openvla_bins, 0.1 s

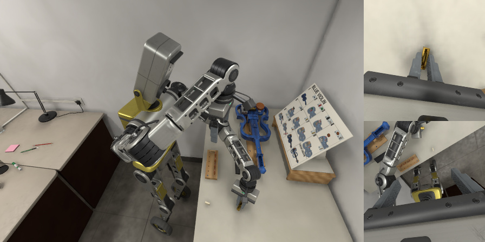R 133 22 618, 9 75 66, -47 62 -63, 110. L 287 410 874, -6 87 49, -79 -34 50, 13. Base. Camera 931, -9 -75 -66

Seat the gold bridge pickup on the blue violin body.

128 128 128 128 128 128 255 128 124 125 128 128 128 1 128 128 128
